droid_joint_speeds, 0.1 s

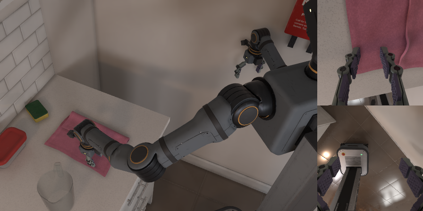R joints 22 0 83 0 -105 0, 532 -215 1015, 0 0 -100, 0 -100 0, 106. L joints -14 62 70 77 -64 18, 357 577 945, 10 -11 -99, 65 -75 15, 39. Torso joints 931. Camera -420 700 2177, 59 -29 -76, -37 -93 7

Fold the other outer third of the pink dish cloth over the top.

[0.00, 0.00, 0.00, 0.00, 0.00, 0.00, 0.00, -0.05, 0.02, 0.03, -0.01, 0.04, 0.02, 0.64, 0.000]
